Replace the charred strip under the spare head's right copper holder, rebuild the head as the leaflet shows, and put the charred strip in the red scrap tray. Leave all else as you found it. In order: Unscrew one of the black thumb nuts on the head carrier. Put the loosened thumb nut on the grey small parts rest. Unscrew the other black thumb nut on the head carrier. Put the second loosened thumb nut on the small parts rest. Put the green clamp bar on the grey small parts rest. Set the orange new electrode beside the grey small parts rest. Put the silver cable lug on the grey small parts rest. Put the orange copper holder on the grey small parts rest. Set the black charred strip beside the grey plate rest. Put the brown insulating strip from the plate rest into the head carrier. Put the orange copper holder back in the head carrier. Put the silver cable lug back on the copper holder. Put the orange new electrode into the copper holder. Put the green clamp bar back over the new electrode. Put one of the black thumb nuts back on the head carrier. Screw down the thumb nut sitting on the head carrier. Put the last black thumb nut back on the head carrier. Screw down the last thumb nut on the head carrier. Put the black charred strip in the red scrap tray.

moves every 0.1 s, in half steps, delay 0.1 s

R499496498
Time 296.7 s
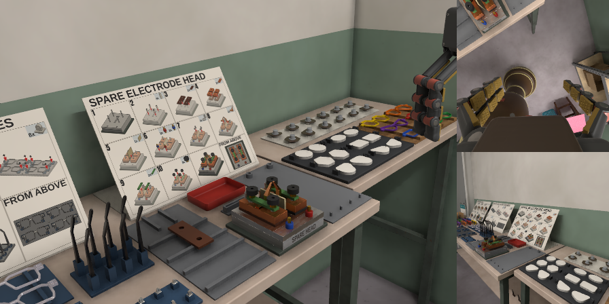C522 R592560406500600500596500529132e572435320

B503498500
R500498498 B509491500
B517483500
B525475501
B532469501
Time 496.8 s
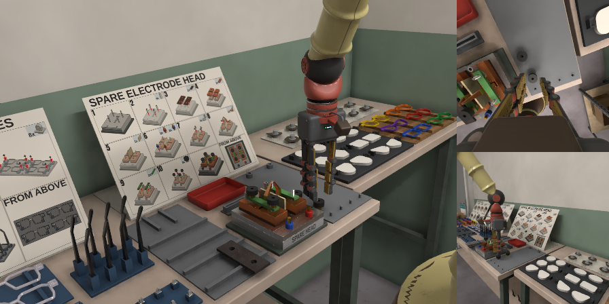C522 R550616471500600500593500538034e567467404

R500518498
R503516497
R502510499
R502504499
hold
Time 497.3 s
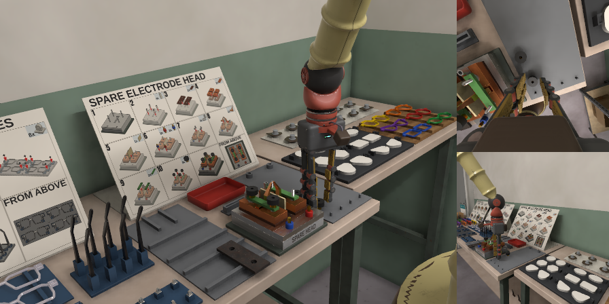C522 R550621471500600500593500538034e567470406

hold
R500496498500500500481
hold
hold
hold
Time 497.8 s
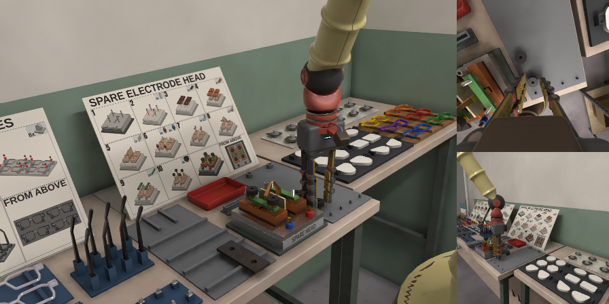C522 R550621471500600500593500538031e567470406

R502496499
hold
hold
hold
hold
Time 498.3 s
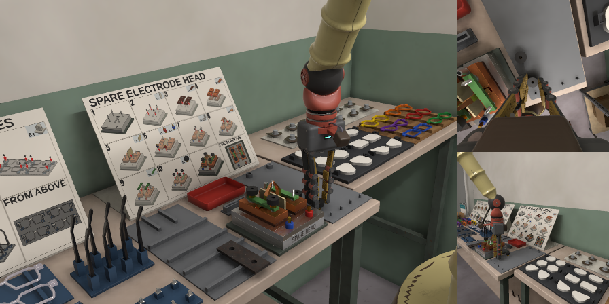C522 R550621471500600500593500538023e567470406

hold
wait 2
R502488499
R502476499
R502464499
R500456498500496500500
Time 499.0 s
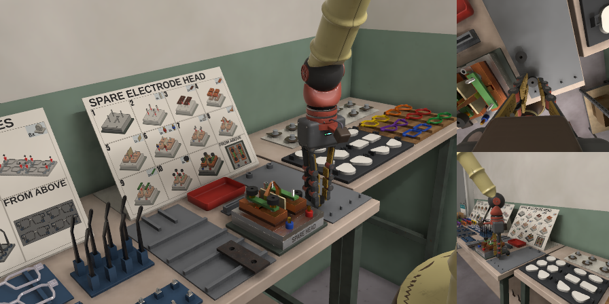C522 R550617471500600500593500538023e567468404

R497448495500482500500
R493440494500464500500
R489444487500442500500
R486452484500424500500
R484462483498414500500
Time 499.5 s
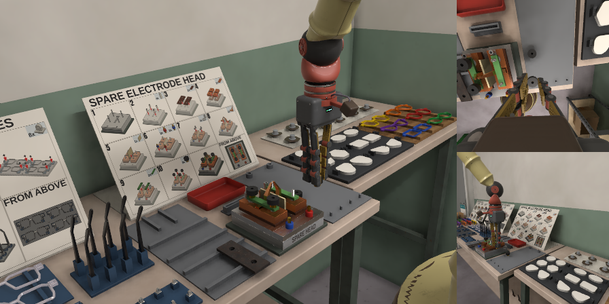C522 R548605469500600500575500566023e568461398

R482470483498412500500
R482476483498410501500
R484478483500408502500
R484482483500408502500
R484486482500410500500
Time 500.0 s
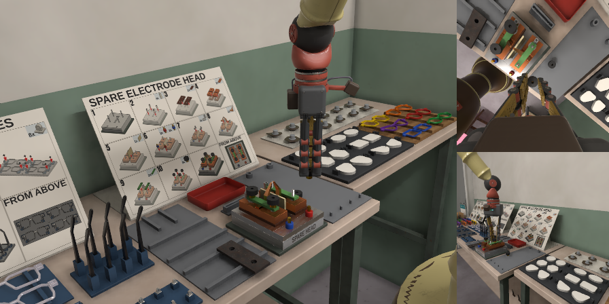C522 R543598465500600500500500600023e566456393

R482488481500410500500
R482490481500408500500
R484492482500408502500
R484494483500408502500
R484498483500408502500
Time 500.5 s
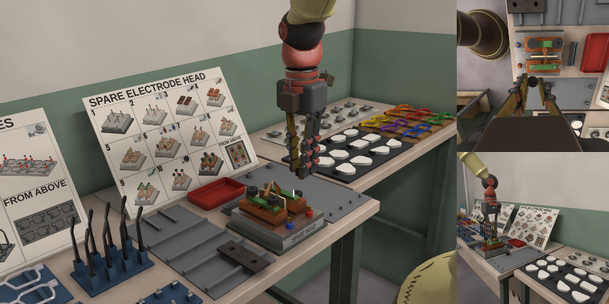C522 R538596460500600500424500566023e564454389

R484500482500412500500
R486502484500424500500
R489506487500438500500
R496510491500462502500
R501512496500486502500
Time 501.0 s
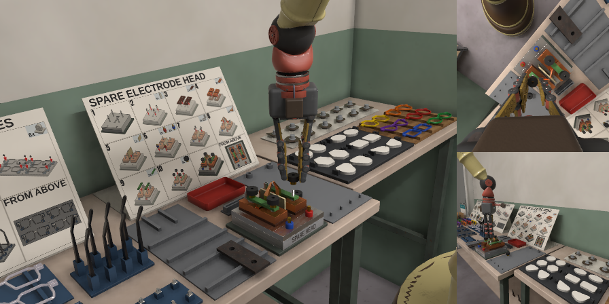C522 R533598456501600500400501501023e562454388

R502506499
R502500499500500500500
hold
hold
hold
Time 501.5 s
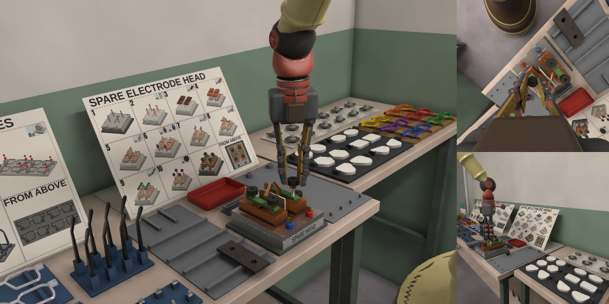C522 R533599456500600500400500499023e562455388

hold
R502498500
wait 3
R502498499
R502502499
R502506499
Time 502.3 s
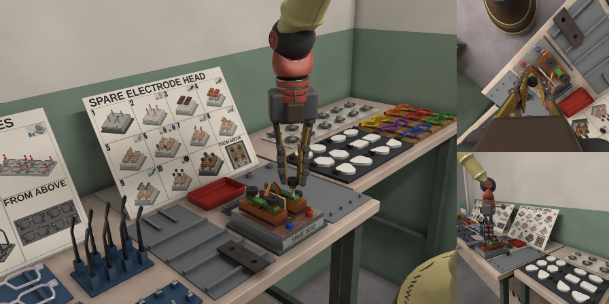C522 R533600456500600500400500499023e562455389

R502506499
R502502499
hold
R502498499
hold
